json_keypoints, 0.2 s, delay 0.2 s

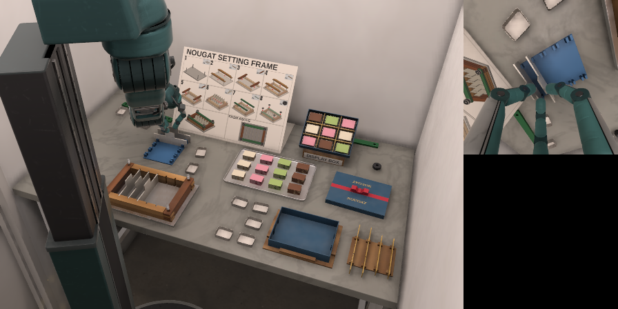R 98 493 79, 0 0 -100, -100 -5 0, 21, tips 0 -19 152, 16 9 152, -17 10 152. Base. Camera 160 -828 1012, 9 77 -63, 99 -12 0
{"arm": {"points": [98.1, 493.7, 199.4, 118.6, 494.4, 79.4, 77.6, 492.5, 79.4], "thumb": [0.0, -18.6, 152.4], "index": [16.2, 9.4, 152.1], "middle": [-16.6, 9.6, 152.2]}, "base": [0.0, 0.0, 0.000]}

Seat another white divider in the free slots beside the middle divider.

{"arm": {"points": [98.8, 494.0, 183.9, 119.3, 494.6, 63.9, 78.2, 492.7, 63.9], "thumb": [0.0, -18.5, 152.4], "index": [16.7, 9.2, 152.2], "middle": [-17.3, 10.2, 152.3]}}
